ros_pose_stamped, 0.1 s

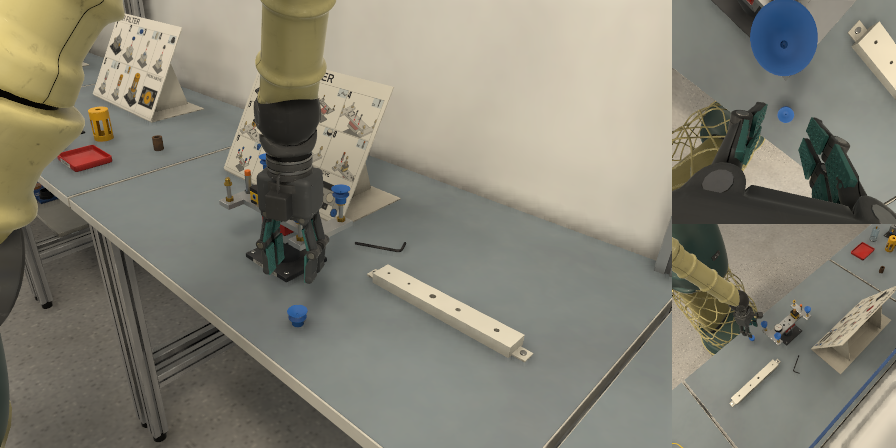R 530 -231 114, 0 1 -100, 16 -99 -1, 54. Camera -62 -647 576, 76 44 -48, 50 -87 -1
pose: {position: {x: 0.5297, y: -0.2306, z: 0.1138}, orientation: {x: -0.997, y: -0.079, z: 0.001, w: 0.003}}
gripper: {position: 0.0542}

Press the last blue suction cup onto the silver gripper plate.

pose: {position: {x: 0.5255, y: -0.2357, z: 0.0866}, orientation: {x: -0.993, y: -0.118, z: 0.000, w: -0.001}}
